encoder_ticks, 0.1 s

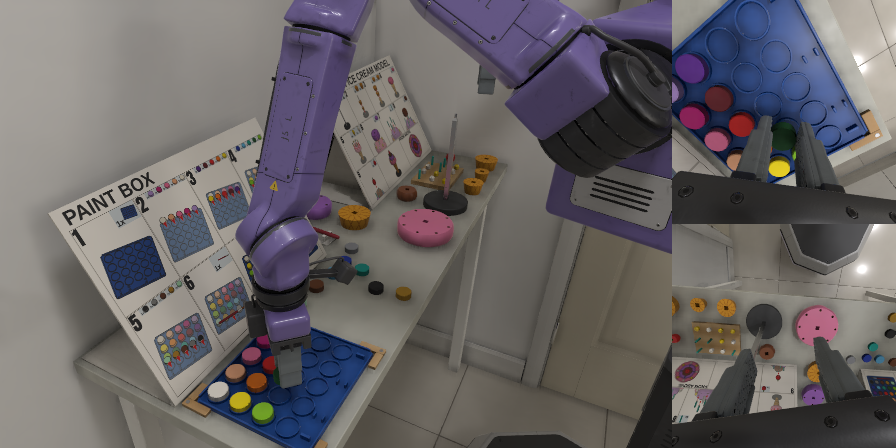R joints 137 43 63 122 -29 -96 67, 385 -127 1089, 0 0 -100, -50 87 0, 60. L joints 131 15 -36 121 65 -25 -25, 312 472 828, 0 0 -100, -87 50 0, 27. Torso joints 764. Base. Camera -70 778 1335, 60 -63 -50, -73 -69 0
3610,2542,2761,3439,1719,958,2809,60,3542,2216,1635,3425,2788,1767,1758,27,764,0,0,2048

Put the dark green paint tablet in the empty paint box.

3610,2543,2761,3439,1719,957,2808,60,3526,2254,1642,3404,2788,1794,1723,22,764,0,0,2048
